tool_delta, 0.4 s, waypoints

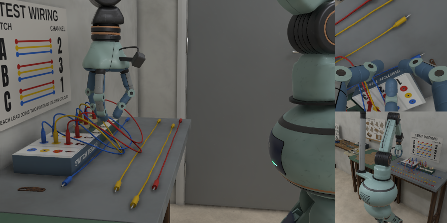R -128 161 713, -2 100 -3, -92 -3 -39, 24, tips 0 -20 146, 18 10 146, -17 10 146. Base. Camera 308, 0 22 98, 100 0 0

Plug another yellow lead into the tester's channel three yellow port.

R544489598501502489501t500499501i501500500m500500500 B500500500
